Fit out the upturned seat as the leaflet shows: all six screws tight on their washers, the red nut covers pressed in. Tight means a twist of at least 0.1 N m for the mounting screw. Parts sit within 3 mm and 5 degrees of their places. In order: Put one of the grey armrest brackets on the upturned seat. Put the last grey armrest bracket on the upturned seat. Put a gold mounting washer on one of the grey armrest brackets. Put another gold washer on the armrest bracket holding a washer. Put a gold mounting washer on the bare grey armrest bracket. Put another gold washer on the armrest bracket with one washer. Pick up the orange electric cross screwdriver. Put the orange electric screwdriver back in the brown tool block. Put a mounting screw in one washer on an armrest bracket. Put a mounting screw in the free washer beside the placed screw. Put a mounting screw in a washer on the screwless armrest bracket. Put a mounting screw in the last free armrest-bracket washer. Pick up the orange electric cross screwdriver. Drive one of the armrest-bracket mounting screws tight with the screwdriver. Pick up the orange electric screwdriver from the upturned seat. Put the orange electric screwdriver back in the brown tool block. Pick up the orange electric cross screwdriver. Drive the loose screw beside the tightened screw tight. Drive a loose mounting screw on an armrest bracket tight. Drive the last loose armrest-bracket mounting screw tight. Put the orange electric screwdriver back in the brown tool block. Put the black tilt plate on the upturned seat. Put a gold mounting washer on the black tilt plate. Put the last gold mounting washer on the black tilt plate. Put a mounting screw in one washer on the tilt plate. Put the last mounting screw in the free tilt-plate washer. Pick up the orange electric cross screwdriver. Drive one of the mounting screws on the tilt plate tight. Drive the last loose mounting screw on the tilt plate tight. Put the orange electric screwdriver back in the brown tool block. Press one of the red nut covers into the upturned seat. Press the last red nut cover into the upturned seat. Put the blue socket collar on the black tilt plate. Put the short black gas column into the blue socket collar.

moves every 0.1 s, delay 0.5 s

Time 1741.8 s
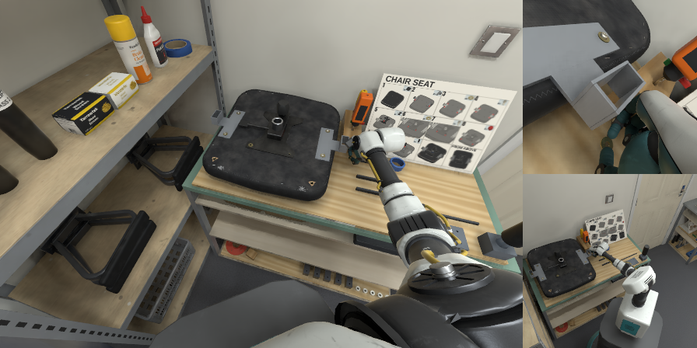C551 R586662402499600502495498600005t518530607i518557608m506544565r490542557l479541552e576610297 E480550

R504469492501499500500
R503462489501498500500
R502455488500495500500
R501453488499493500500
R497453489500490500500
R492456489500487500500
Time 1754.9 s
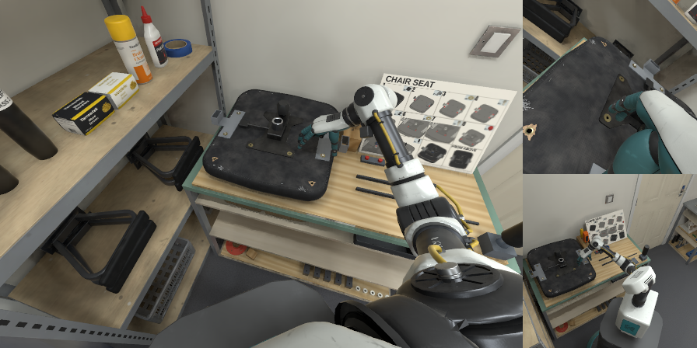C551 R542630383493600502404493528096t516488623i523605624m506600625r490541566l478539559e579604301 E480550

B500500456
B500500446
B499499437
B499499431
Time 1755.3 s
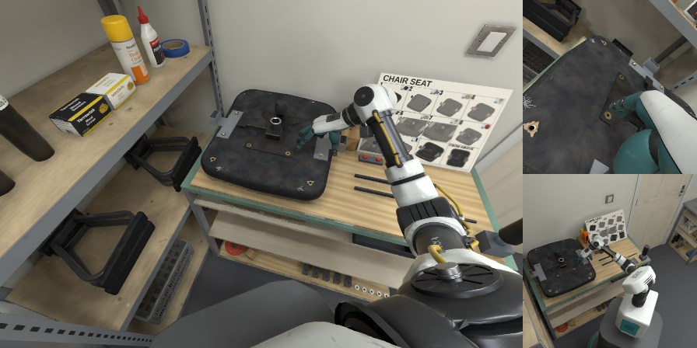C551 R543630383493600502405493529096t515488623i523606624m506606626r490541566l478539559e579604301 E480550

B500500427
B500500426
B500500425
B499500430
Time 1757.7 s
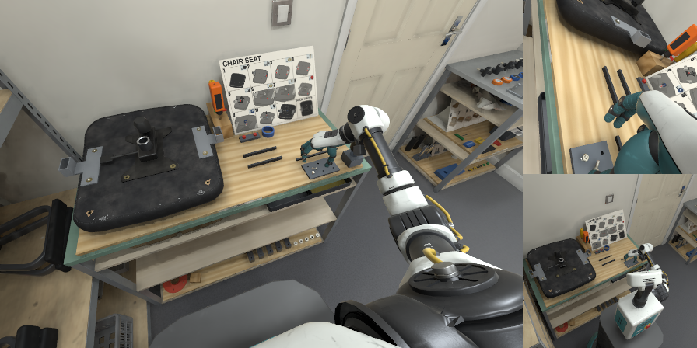C551 R551644384493600501405493531059t515509624i524584625m506584625r490541566l478539559e584604299 E480550

Rt500503500m500497500
Rt500502499m500497499
Rt500507499i499496499m500496499r500500497l501500498
R500499499t500502500i500499500m500499500r500499500l501500500
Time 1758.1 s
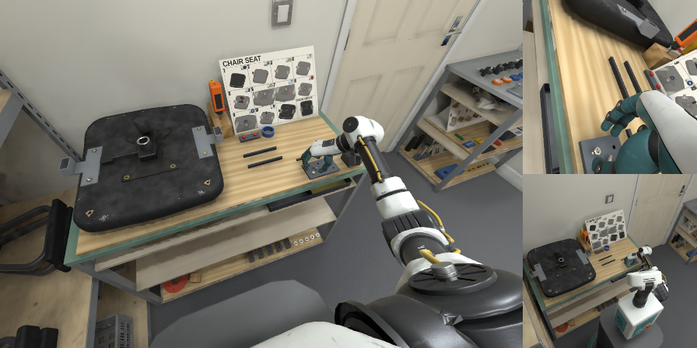C551 R547653381492600502406492533031t515523624i524569626m506570626r490541566l478539559e576607294 E480550

R501502499t500504499i500497499m500497499r500500499l500500499
R502504499t500498500i500502500m500501500r500500502l500500501
R502506499
R501506499t500497501
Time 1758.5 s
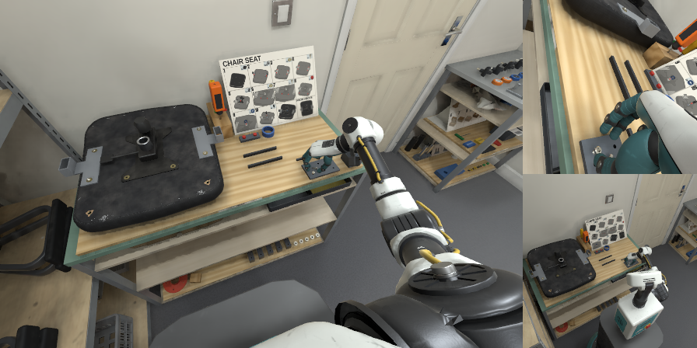C551 R547653381493600502406492533023t515527624i524566625m506566625r490541566l478539559e576608294 E480550

R499505499
R499503499
R499502499
R499501499
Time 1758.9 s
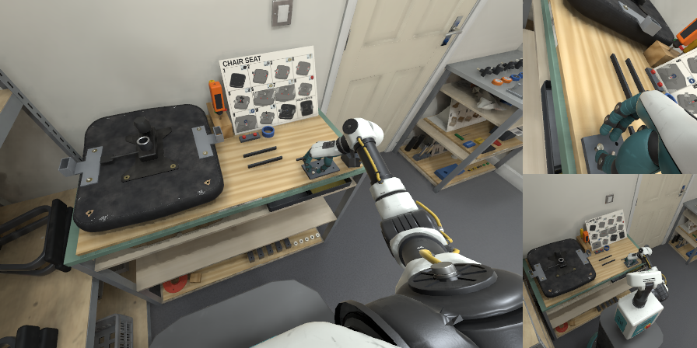C551 R548655381493600502406492533019t515530624i523564625m506564624r490540565l479539559e576608294 E480550

hold
hold
Rt500506500i500496500m500496500
hold
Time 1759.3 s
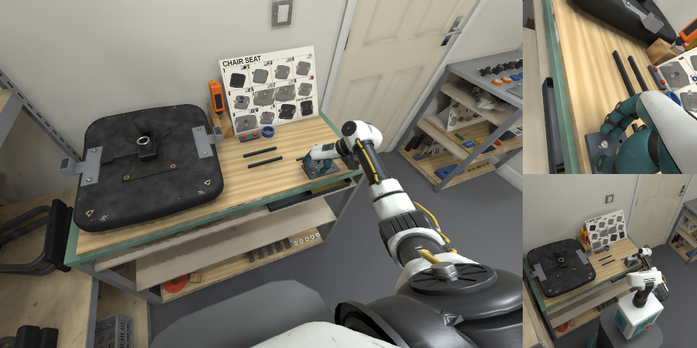C551 R548658381492600502406492533023t515528624i523566625m506565625r490540566l479539559e575608295 E480550

hold
Rt500505500i500496501m500496501
Rt500505500m500496501
Rt500505500i500495500m500496500
Rt500506499i500493499m500494499
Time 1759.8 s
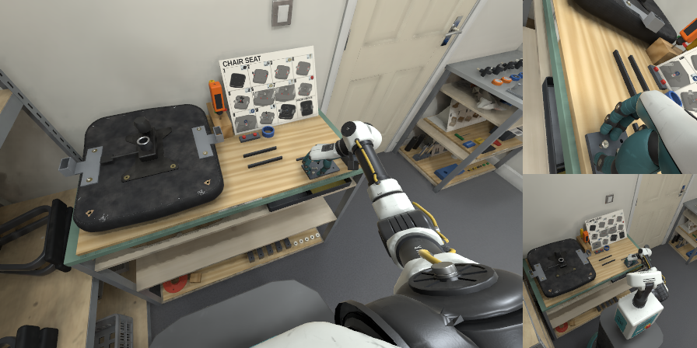C551 R552657385493600502405492531019t515529625i523564625m506564625r490540566l479539559e579607299 E480550

Rt500506500i500493500m500494500
Rt500502500i500494500
Rt500505498i500499499m500500499r500500499
Rt500507497i499499498m500500498r500500497l500500498
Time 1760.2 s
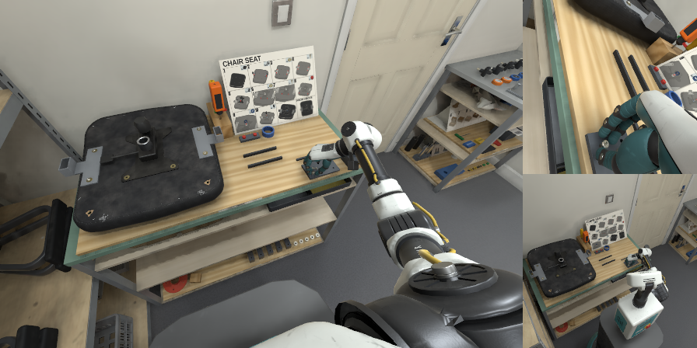C551 R552657385493600502405492531009t515535625i523560626m506559626r490540566l479539559e579607299 E480550

R500499499
Rt500509498i499495499m500495499r500500497l500500497
Rt500507499r500500497
Rm500494498l501501498
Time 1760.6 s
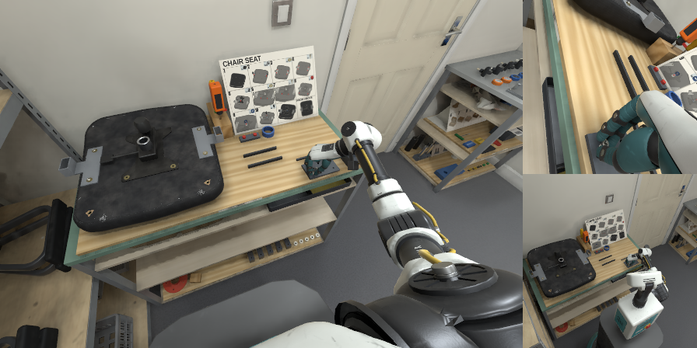C551 R552657385493600502405492531002t515537625i524554627m506555626r490540566l479539559e579607299 E480550

Rt501507498r500501497l501501498
hold
R500498499
R500496499
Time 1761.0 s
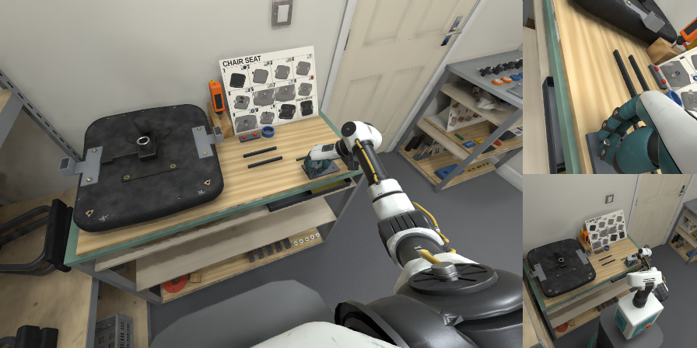C551 R548658381493600502406492533001t515539624i524555626m506556626r490540563l479539557e574608295 E480550

R500495499
R500494499
R499494499
R499494499
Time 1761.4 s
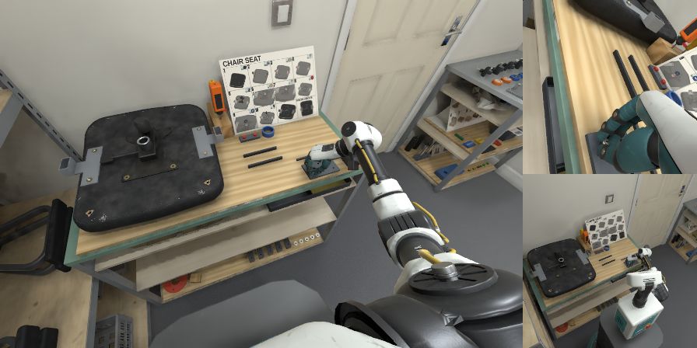C551 R552657385493600502405492531001t515539625i524554626m506555625r491541560l479540554e579607299 E480550

R499493499
R500491498
R500490498
R500488498
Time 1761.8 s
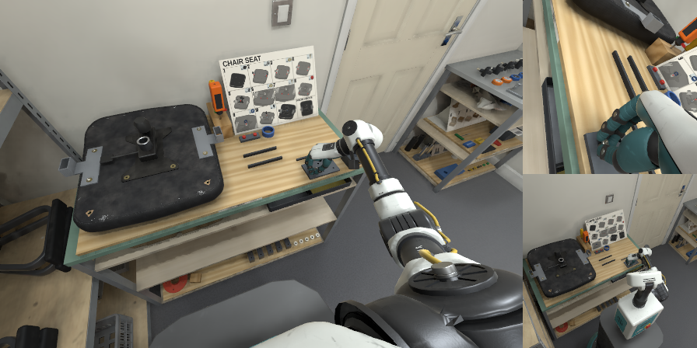C551 R549657381493600502406492533001t515539625i524555626m506554625r491541560l479540554e575608295 E480550

R501486498
R501487498
hold
hold
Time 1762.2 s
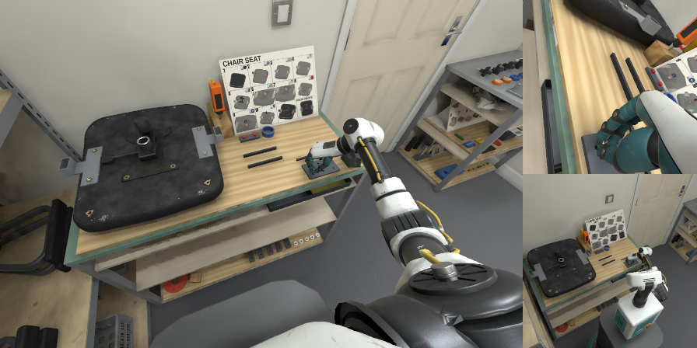C551 R549655381493600502406492533001t516539625i524555626m506554625r491541560l479540554e576607295 E480550

hold
Rt501508498i498494498m500497499r499501499l500500499
R498497499
R495490499500498500500
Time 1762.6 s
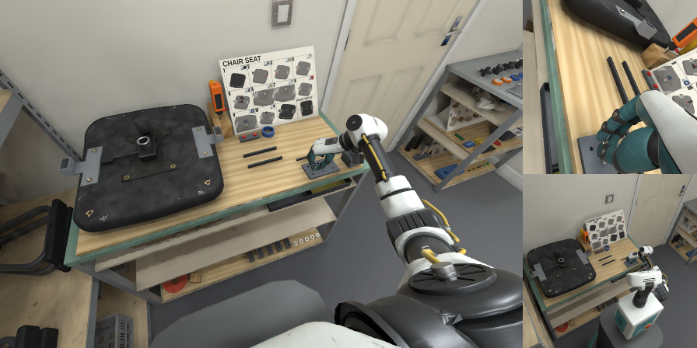C551 R549650381493600502406492533001t516539625i524555626m506554625r491541560l479540554e578606294 E480550

R490481499500496500500
R484472500500494500500
R478467501500493499500
R470468505500494499500
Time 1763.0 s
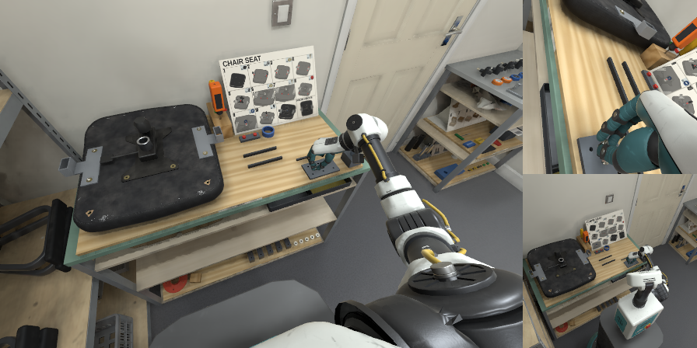C551 R549650381493600502406492533001t516539625i524554626m506555625r490542559l479541554e578606294 E480550

R464473510
R457479514499501500500
R455484515499504500500
R454487516500505500500
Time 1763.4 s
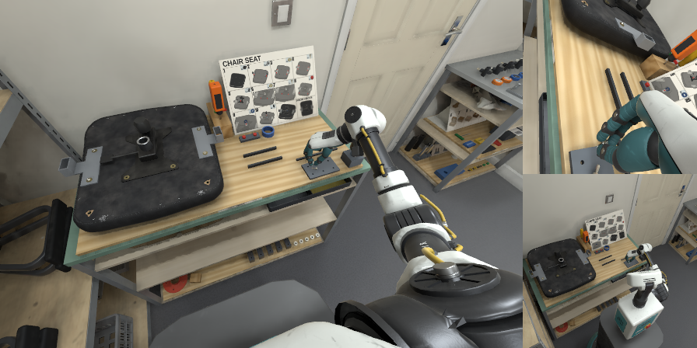C551 R548642385492600502404492526001t516539625i524554626m506555626r490542559l479541553e581605300 E480550

R456488516501505500500
R457488516501505500500
R458487516501505500500
R461488515500504500500
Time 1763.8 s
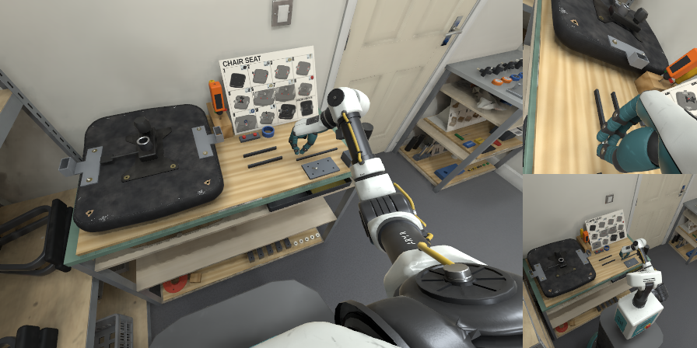C551 R529633386493600501403493525001t516539625i524554626m506555626r490542559l479541553e565605304 E480550

R466490513500504500500
R474492510
R481494506501502500500
R490496502
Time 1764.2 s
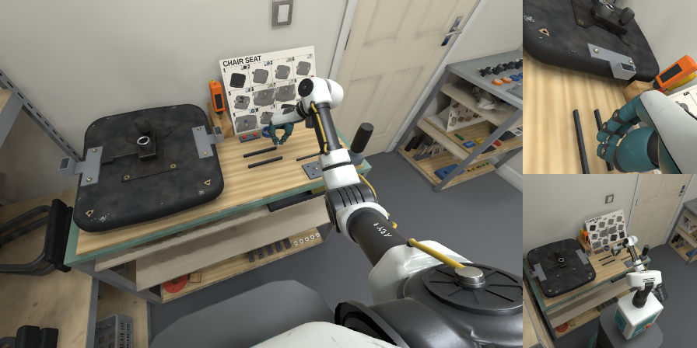C551 R512629393493600501405493531000t516539625i524554626m506555625r490542559l479541553e547604310 E480550

hold
hold
hold
hold
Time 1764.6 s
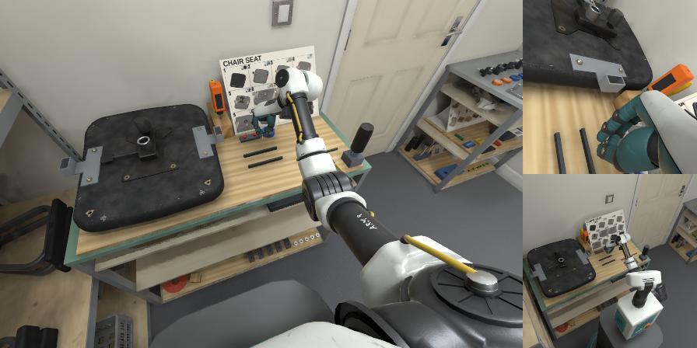C551 R500628400493600501407493536000t516539625i524554626m506555625r490542559l479541553e535601316 E480550

hold
R500499499
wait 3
B500500503
B500500511
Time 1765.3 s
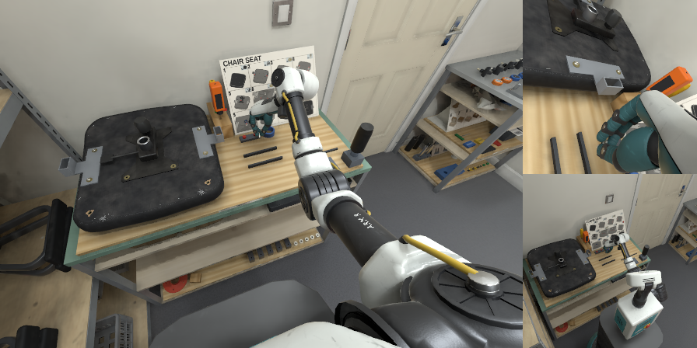C551 R498627401493600502407493537000t516539625i524554626m506555625r490542559l479541553e532601316 E480550

B500500523
B500500536
B500500547
B500501557
B500501563
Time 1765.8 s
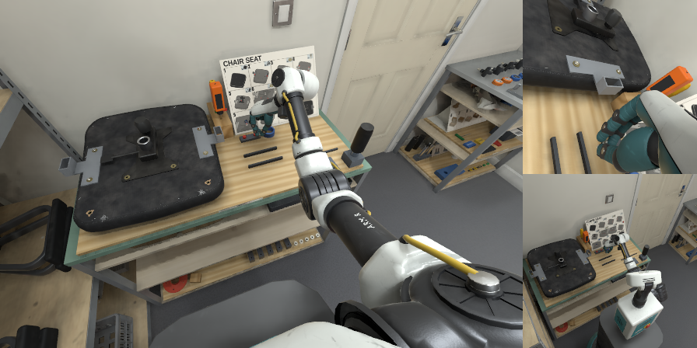C551 R498628401493600502407493536000t516539625i524554626m506555625r490542559l479541553e532601316 E480550

B500500570
B500500574
B500500577
B500500576
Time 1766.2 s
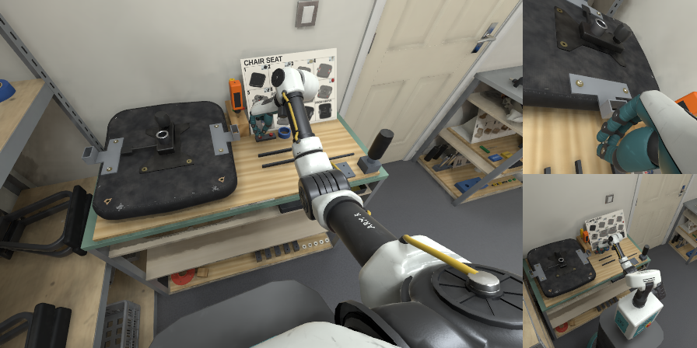C551 R495628401493600502407492535000t516539625i524554626m506555625r490542559l479541553e530601317 E480550

B500501573
B500501569
B500500563
B500500554
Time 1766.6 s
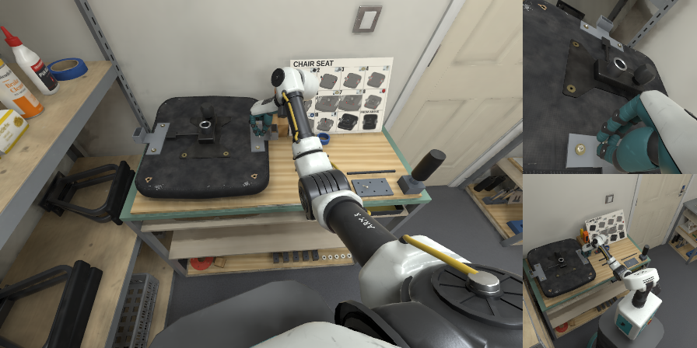C551 R496628400493600501406493533000t516539625i524554626m506555625r490542559l479541553e533601317 E480550

B500500543
B500500533
B500500520
B500500508
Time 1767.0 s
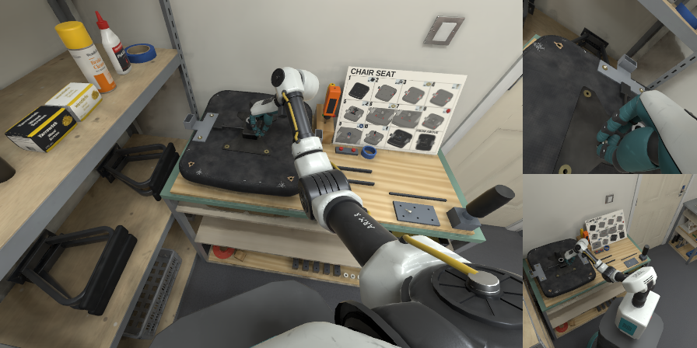C551 R496625401493600502406493534000t516539625i524554626m506555625r490542559l479541553e532598317 E480550

hold
hold
R500502500 B500500500
R500507501
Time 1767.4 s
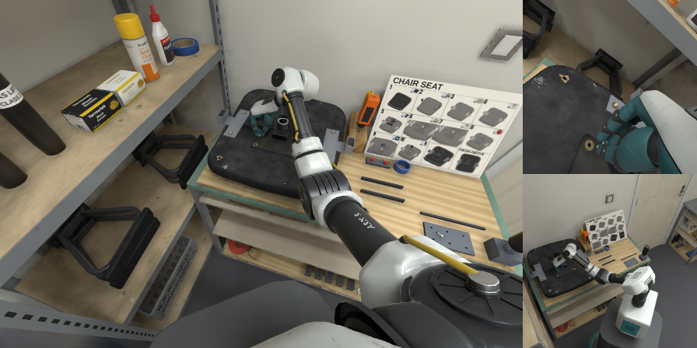C551 R494629403493600502407493535000t516539625i524554626m506555626r490542559l479541553e529602319 E480550

R500511502
R500512503
R499510503501500500500
R499506502
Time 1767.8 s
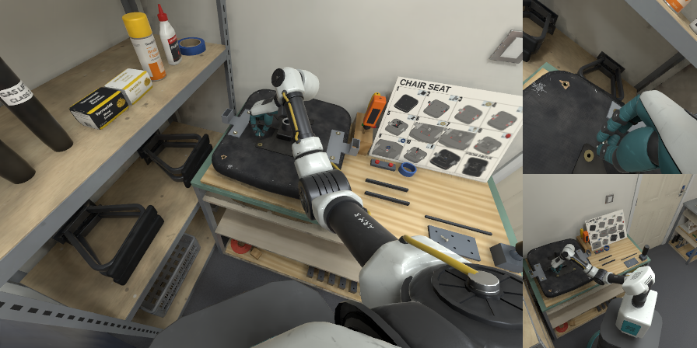C551 R495629403493600502407493536000t516539625i524554626m506555626r490542559l479541553e530602318 E480550

R499503500
hold
hold
hold
